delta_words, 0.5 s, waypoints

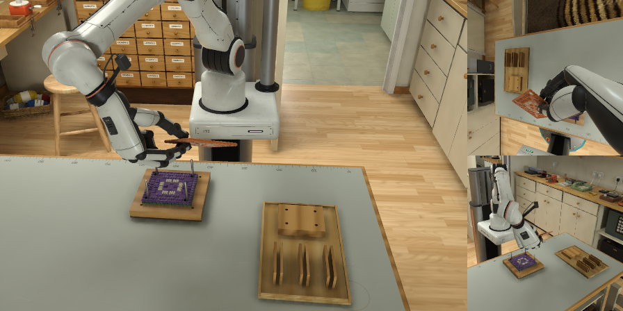R -117 551 870, 74 44 50, -4 78 -63, 1, tips 22 55 176, 33 78 178, 9 77 178, -15 61 80, -31 59 73. Base. Camera 772, 0 56 83, 100 -1 0

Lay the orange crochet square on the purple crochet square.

R left 68 down 27 away 43 tipaway 21 cw 27 tipright 2 close 1t502518494i499490497m499491495r500500500l500500500 B500500500
